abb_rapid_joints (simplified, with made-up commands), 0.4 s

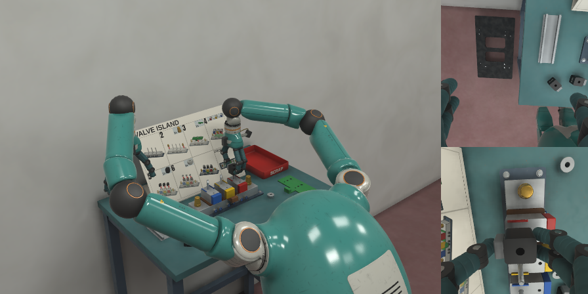R joints 134 56 -73 87 108 -102 -117, 537 -100 124, 0 1 -100, -100 0 0, 40, tips 0 -28 145, 12 28 147, -12 28 147. L joints 169 86 -104 84 -61 115 -57, 470 346 261, 0 0 -100, 0 -100 0, 126, tips 0 75 145, 12 -74 147, -12 -74 147. Torso joints 322. Base. Camera -750 920 1007, 72 -54 -44, -61 -79 -3
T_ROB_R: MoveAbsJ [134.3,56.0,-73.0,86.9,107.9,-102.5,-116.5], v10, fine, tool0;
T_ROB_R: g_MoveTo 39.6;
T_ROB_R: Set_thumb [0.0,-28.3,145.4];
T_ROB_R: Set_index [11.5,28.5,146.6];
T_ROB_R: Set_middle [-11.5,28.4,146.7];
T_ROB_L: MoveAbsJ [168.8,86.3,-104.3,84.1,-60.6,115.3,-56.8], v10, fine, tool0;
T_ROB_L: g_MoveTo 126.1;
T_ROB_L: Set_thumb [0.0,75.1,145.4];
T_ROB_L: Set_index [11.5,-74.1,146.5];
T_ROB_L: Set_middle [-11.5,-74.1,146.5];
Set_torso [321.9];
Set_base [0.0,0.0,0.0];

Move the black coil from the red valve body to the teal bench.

T_ROB_R: MoveAbsJ [141.1,58.0,-75.6,86.7,113.4,-104.6,-116.6], v150, fine, tool0;
T_ROB_R: g_MoveTo 24.7;
T_ROB_R: Set_thumb [0.0,-13.7,140.7];
T_ROB_R: Set_index [11.5,15.9,143.6];
T_ROB_R: Set_middle [-11.5,15.7,143.8];
T_ROB_L: MoveAbsJ [168.9,86.2,-104.2,84.2,-60.6,115.4,-56.7], v10, fine, tool0;
Set_base [0.1,0.0,0.0];
